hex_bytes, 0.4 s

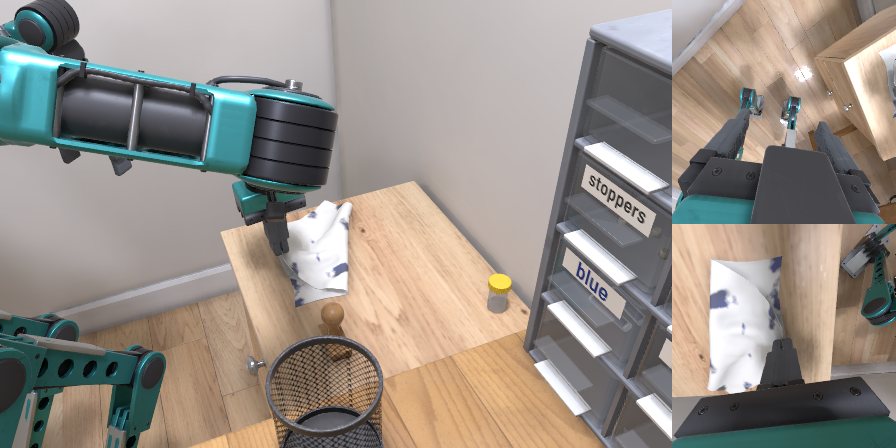R -125 593 722, 2 100 4, -91 4 -41, 2. L -397 455 781, 0 100 0, 91 0 -41, 94. Camera 633, -3 61 79, 100 6 0

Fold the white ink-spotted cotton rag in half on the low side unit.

90A8DA7AF7B682347EF7E800800800800800800000
